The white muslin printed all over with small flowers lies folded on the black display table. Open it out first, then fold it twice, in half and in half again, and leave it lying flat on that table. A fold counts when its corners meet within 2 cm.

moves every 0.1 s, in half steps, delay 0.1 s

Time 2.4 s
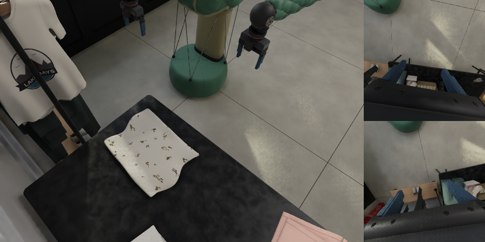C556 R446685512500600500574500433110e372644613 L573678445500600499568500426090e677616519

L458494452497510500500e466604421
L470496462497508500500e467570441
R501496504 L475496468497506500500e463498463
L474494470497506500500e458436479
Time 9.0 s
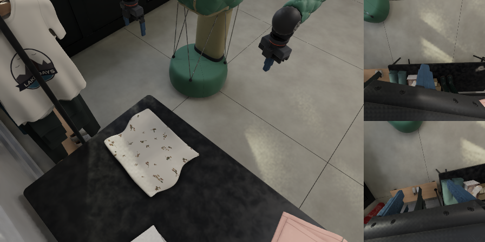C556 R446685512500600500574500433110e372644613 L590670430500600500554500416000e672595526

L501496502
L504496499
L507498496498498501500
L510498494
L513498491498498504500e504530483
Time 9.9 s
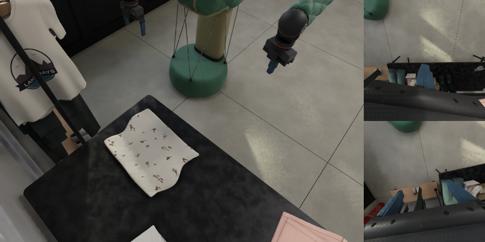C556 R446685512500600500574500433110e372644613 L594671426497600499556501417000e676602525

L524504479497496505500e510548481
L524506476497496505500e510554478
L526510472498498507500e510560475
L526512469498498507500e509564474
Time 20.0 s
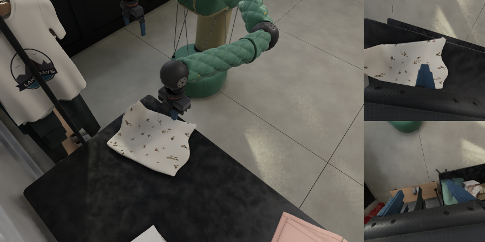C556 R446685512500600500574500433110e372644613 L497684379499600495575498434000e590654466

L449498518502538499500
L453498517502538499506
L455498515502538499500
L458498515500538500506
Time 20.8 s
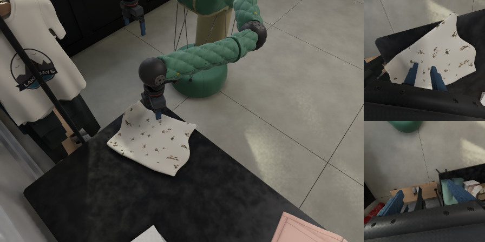C556 R446685512500600500574500433110e372644613 L479686384499600498530498405032e577653465

L466504513500538500500
L466502513502538499507
L469502513502536499500
L471504515500538500506
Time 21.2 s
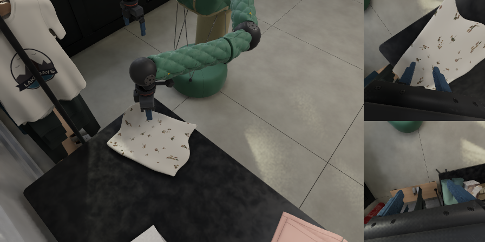C556 R446685512500600500574500433110e372644613 L472687386499600499504499400045e571654466

L472506514500538500500
L474506512500536497507
L476506512500536497500e453500504
L476506512500536500504
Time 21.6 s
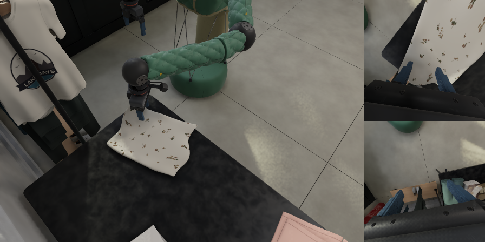C556 R446685512500600500574500433110e372644613 L467690388500600500477500403058e567654466

L475510514500532500500
L473520515500526500500
L478532514500516500500
L481538511500506500500
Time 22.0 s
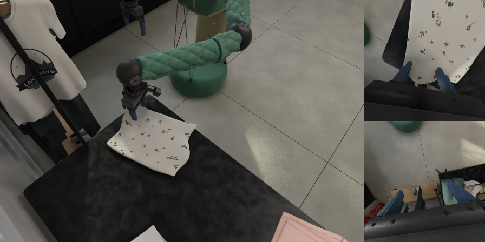C556 R446685512500600500574500433110e372644613 L462694391500600500459500409062e564656466

L481532511
L478524514
L478520514
L479522513
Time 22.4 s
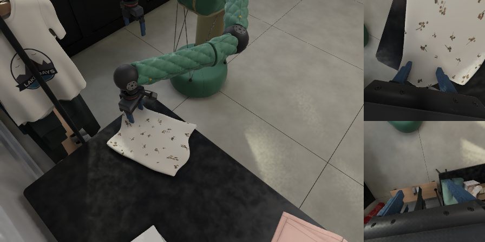C556 R446685512500600500574500433110e372644613 L457701393500600500459500409062e561659466

L482522510
L484524512
L487522509
L489520509e467512505
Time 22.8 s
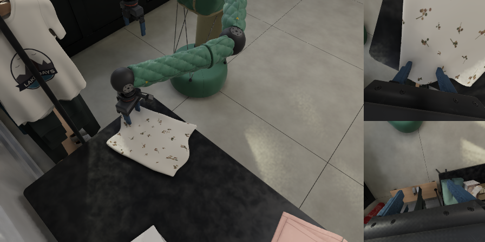C556 R446685512500600500574500433110e372644613 L454706394500600500459500409062e559662467

L494510505e470508505
Le471504504
hold
hold
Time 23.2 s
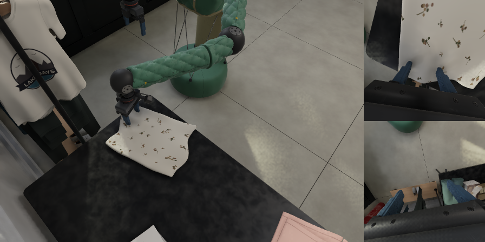C556 R446685512500600500574500433110e372644613 L454707394500600499459500409062e558661467

hold
hold
L500486506
L500468506
L501446510
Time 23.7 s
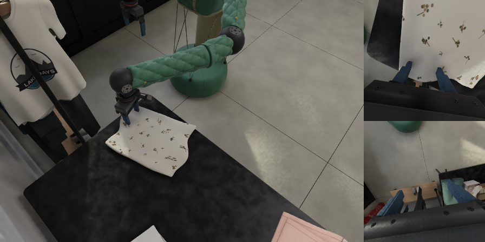C556 R446685512500600500574500433110e372644613 L453705394500600500459500409062e558660467

L506430522
L513426549
L521438570
L516460555
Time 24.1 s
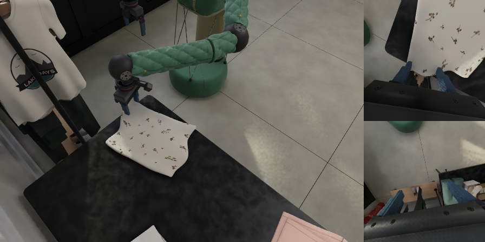C556 R446685512500600500574500433110e372644613 L456692402500600499459499409062e565656466

hold
hold
hold
L501496504
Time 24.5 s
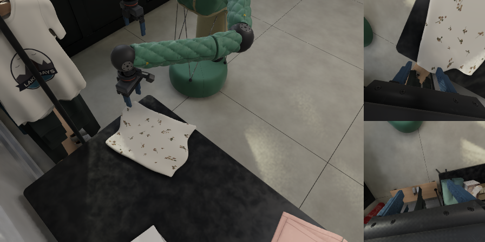C556 R446685512500600500574500433110e372644613 L456691405500600500459500409062e566656466

hold
L495494497500492503493
L480496483498478507500e460504503
L469498471498468510487e451504505
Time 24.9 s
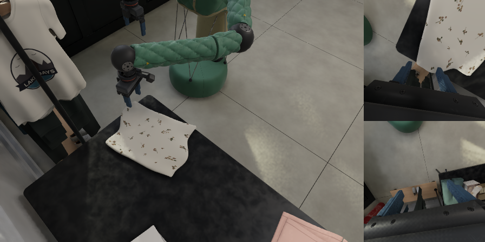C556 R447685512500600500574500433110e372644613 L455690403498600499466499406062e565656466

L467498468498464513500e451504505
L468498469498462513493
L469496471495462512500
L474496473495462512493
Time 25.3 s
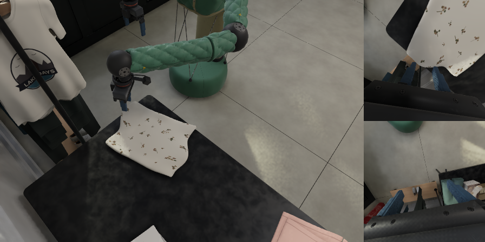C556 R446685512500600500574500433110e372644613 L448691396490599496491495400042e559656467

L472498474496462514500
L472500474498462513494
L472500474498464513500
L476498476496464511493
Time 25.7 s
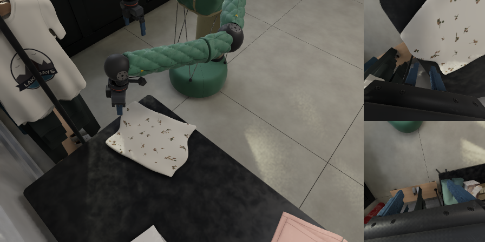C556 R446685512500600500574500433110e372644613 L442691390483598491518494402029e555657467

L478500477495462512500
L477500480495464512494e464506507
L479500479496464514500e464506507
L480498477498462513494e461506510
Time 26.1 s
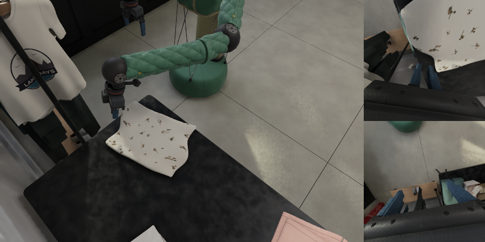C556 R446685512500600500574500433110e372644613 L438692385478596484543495410016e552657468

L482500479498462513500
L481500482496464511496
L483500483495464512500
L481512482496468511495
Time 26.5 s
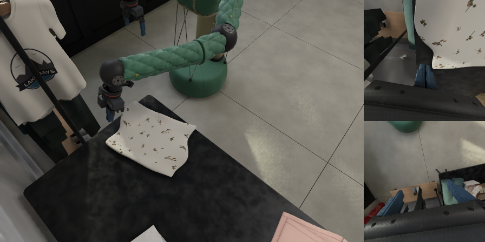C556 R446685512500600500574500433110e372644613 L434693380476594476566498425002e549659468

L476530476498476507500
L475546477498488504500
L483558486
L496554493
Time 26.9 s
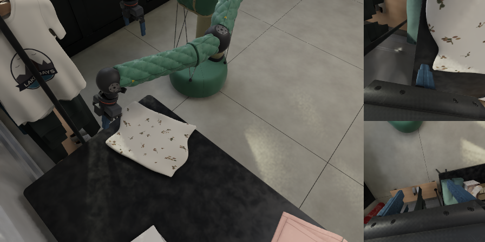C556 R446685512500600500574500433110e372644613 L430702375475593472574500433000e543663470

L500544500e467520510
L501526504e471514509
hold
hold
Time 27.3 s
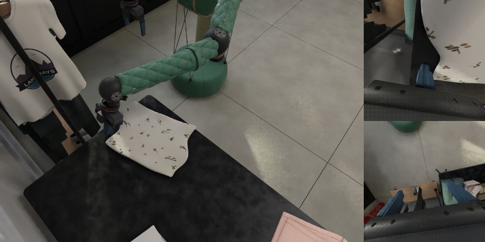C556 R446685512500600500574500433110e372644613 L430709375475593472574499433000e543665470

hold
L498500504
hold
hold
L509500495
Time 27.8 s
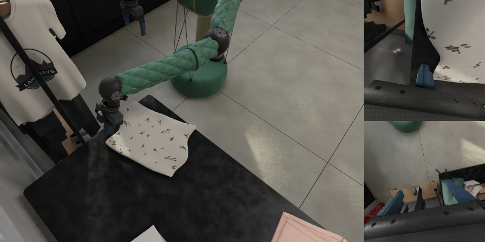C556 R446685512500600500574500433110e372644613 L430709375475593472574499433000e543665470

L518500484500498500500
L527500466497494503500
L526500454492490507500
L528498447488486508500
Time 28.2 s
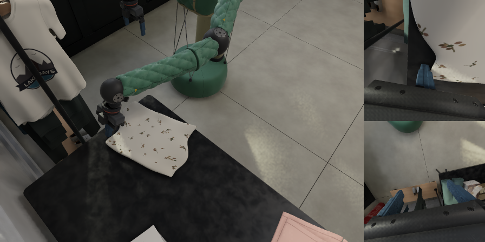C556 R446685512500600500574500433110e372644613 L432709370474592470575500434000e543665470

L528498444488484508500
L525498444488482508500
L525498447488482508500
L528498444487482509500
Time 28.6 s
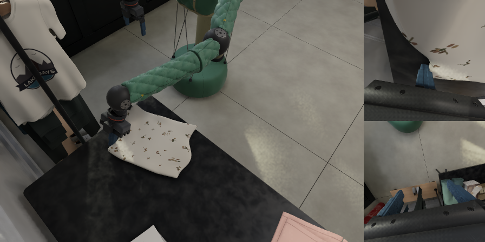C556 R446685512500600500574500433110e372644613 L438708360474588461582500443000e544666470

L499500498500500500510
L500498503500500500505
hold
L498498504
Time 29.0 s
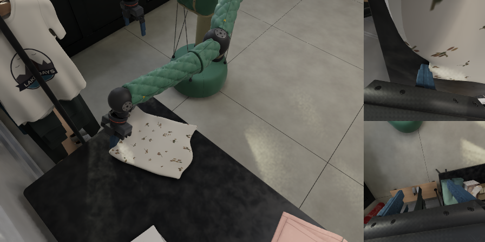C556 R446685512500600500574500433110e372644613 L438709359473588462582500443000e543665470

hold
L500496503498498501500
L502494499498490501500
L506490492498482504500
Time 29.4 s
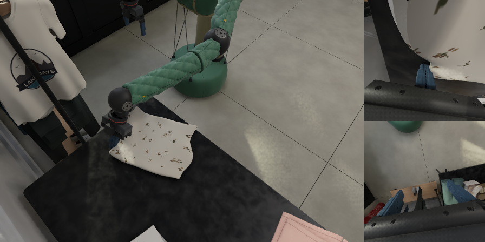C556 R446685512500600500574500433110e372644613 L438709359474588461583500444000e544665470

L511490480497474508500
L520492472496470511500
L523492469496470517500
L527490466496470520500
